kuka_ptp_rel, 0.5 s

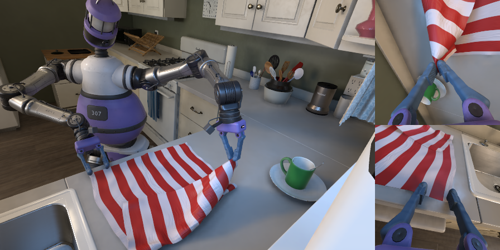R joints 85 -1 -100 83 28 -40 -109, 550 210 934, 60 65 -47, 73 -68 0, 45. L joints -39 124 20 56 115 -69 -54, 535 691 1059, 24 25 -94, -59 -73 -34, 2. Torso joints 189. Camera 1100 587 1471, -87 -9 -49, -14 99 7

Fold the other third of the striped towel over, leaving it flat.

L: PTP_REL {A1 3.54, A2 0.67, A3 -1.44, A4 4.17, A5 -3.87, A6 4.47, A7 7.27}
L: GRIP(1.4)
